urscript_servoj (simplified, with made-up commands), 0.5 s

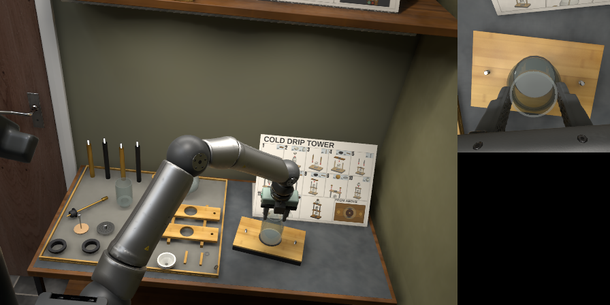R joints 30 42 -23 84 31 52 -65, 502 -420 909, 21 0 -98, 0 -100 0, 51. Torso joints 480. Base. Camera -552 -232 1910, 81 -1 -59, 4 -100 8
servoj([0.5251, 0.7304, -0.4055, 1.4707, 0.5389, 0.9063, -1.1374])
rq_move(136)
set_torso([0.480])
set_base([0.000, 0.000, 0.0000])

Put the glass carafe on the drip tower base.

servoj([0.5296, 0.7403, -0.3995, 1.4746, 0.5437, 0.8935, -1.1436])
rq_move(160)
set_base([0.000, 0.000, 0.0001])
